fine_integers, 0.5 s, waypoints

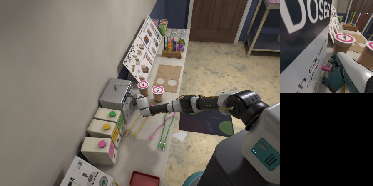R 296 -787 40, 39 -35 -85, -67 -74 0, 4, tips 17 35 105, 18 64 108, 6 44 69, -10 42 59, -21 39 54. Base. Camera 511 68 1099, -20 -64 -74, -91 40 -10
29625,-78708,3986,26615,-10262,7465,389,1683,3475,10482,1760,6373,10786,627,4356,6861,-985,4151,5942,-2140,3942,5438,0,0,0

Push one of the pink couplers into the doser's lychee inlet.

30125,-78610,4122,26648,-10206,7500,1594,1684,2618,10630,1720,6996,10791,635,4408,7532,-987,4097,6786,-2127,3915,6000,0,0,0
